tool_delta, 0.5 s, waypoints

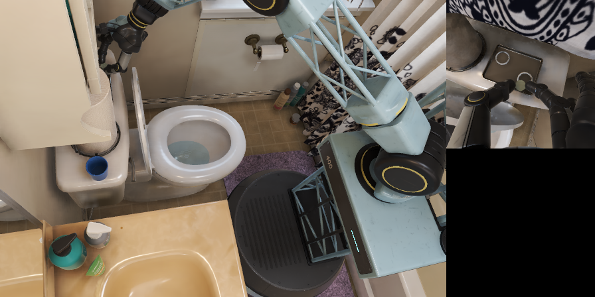R -174 998 702, -50 81 -28, -49 0 87, 18, tips 0 -22 176, 30 111 167, 0 19 178, -30 111 168. Camera 1017, 18 90 40, 98 -20 0

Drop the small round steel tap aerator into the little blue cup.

R495515447494501508485t500504498i500500500m500494498r500500500
